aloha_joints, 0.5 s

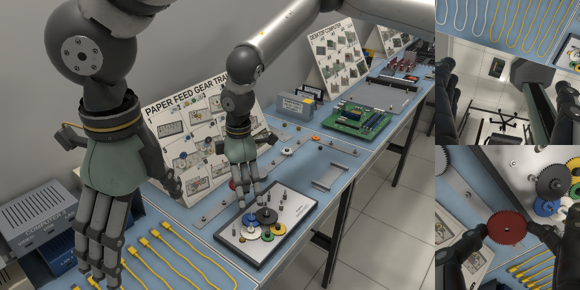R joints 105 11 -117 94 -64 13 38, 516 -26 898, -2 2 -100, -70 71 2, 49, tips 0 -35 145, 23 85 142, 0 32 146, -23 92 138. L joints -18 145 18 113 -55 41 -125, 474 342 1119, 0 0 -100, 0 -100 0, 126, tips 0 76 145, 23 -74 147, 0 -74 147, -23 -74 147. Torso joints 730. Base. Camera 233 533 1426, 44 -71 -55, -87 -49 -5
[-0.322, 2.528, 0.321, 1.977, -0.968, 0.723, -2.176, 1.00, 0.000, 0.076, 0.145, 0.023, -0.074, 0.147, 0.000, -0.074, 0.147, -0.023, -0.074, 0.147, 1.824, 0.190, -2.044, 1.637, -1.115, 0.236, 0.664, 0.38, 0.000, -0.035, 0.145, 0.023, 0.085, 0.142, 0.000, 0.032, 0.146, -0.023, 0.092, 0.138, 0.730, 0.000, 0.000, 0.000]

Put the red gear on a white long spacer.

[-0.321, 2.528, 0.321, 1.976, -0.969, 0.724, -2.176, 1.00, 0.000, 0.076, 0.145, 0.023, -0.074, 0.147, 0.000, -0.074, 0.147, -0.023, -0.074, 0.147, 1.859, 0.196, -2.069, 1.729, -1.086, 0.232, 0.401, 0.27, 0.000, -0.029, 0.144, 0.023, 0.090, 0.139, 0.000, 0.024, 0.145, -0.023, 0.092, 0.138, 0.730, 0.000, 0.000, 0.000]
